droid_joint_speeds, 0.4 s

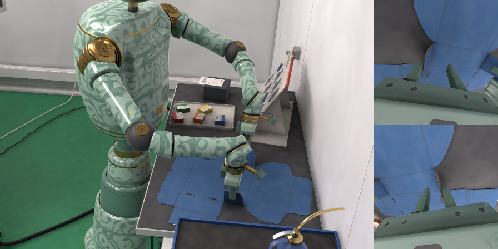R joints 60 29 -61 65 103 -99 49, 541 -207 910, -5 23 -97, 16 -96 -23, 30. L joints 71 20 -90 78 97 -75 90, 498 32 912, 5 -27 -96, 17 -95 28, 56. Torso joints 413. Base. Camera 920 -1424 1912, -36 78 -51, 90 43 3

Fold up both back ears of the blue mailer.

[0.10, -0.13, -0.27, 0.08, -0.33, -0.17, 0.43, 1.00, 0.04, -0.21, -0.03, -0.22, 0.07, -0.12, 0.05, 0.54, -0.001, 0.000, 0.000, 0.000]
